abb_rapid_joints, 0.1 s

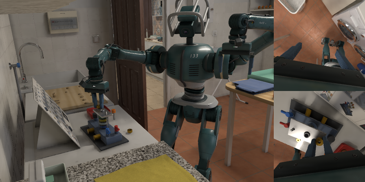R joints 108 31 -112 61 -70 88 16, 590 -253 996, 0 0 -100, 19 -98 0, 23. L joints -1 126 29 114 134 -96 36, 319 313 1157, 0 0 -100, 0 -100 0, 110. Torso joints 355. Base. Camera 1408 499 1411, -80 -51 -30, -53 85 -5
T_ROB_R: MoveAbsJ [108.4,30.6,-111.6,60.7,-70.3,87.7,16.0], vmax, fine, tool0;
T_ROB_R: g_MoveTo 23.3;
T_ROB_L: MoveAbsJ [-0.8,125.7,28.6,113.8,133.6,-96.3,36.0], vmax, fine, tool0;
T_ROB_L: g_MoveTo 110.0;
Set_torso [354.8];
Set_base [0.0,0.0,0.0];

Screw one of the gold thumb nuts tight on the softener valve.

T_ROB_R: MoveAbsJ [109.3,30.5,-113.2,61.0,-69.1,86.8,44.3], vmax, fine, tool0;
T_ROB_R: g_MoveTo 13.4;
Set_base [-0.2,-0.1,0.0];
